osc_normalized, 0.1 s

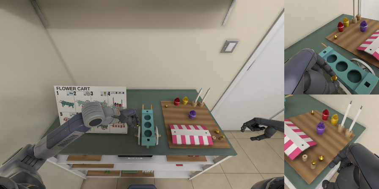R 363 -544 120, -12 35 -93, 94 34 0, 17, tips 15 24 124, 15 69 125, 6 44 75, -10 40 66, -22 39 60. L 397 27 151, -14 -39 -91, -90 43 -5, 2, tips 15 -35 125, 16 -59 125, 7 -45 63, -10 -42 56, -22 -42 51. Base. Head 0 41. Camera 116 -1 608, 75 0 -66, 0 -100 0

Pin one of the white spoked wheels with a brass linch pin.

[0.016, 0.039, -0.021, 0.000, 0.001, 0.011, 0.64, 0.000, 0.000, 0.000, 0.000, 0.000, 0.000, 0.000, 0.000, 0.000, 0.000, 0.000, 0.000, 0.000, 0.000, 0.000, -0.003, 0.011, -0.024, 0.000, 0.000, 0.000, 1.00, 0.000, 0.000, 0.000, 0.000, 0.000, 0.000, 0.000, 0.000, 0.000, 0.000, 0.000, 0.000, 0.000, 0.000, 0.000, 0.000, 0.000, 0.000, 0.000, 0.000]
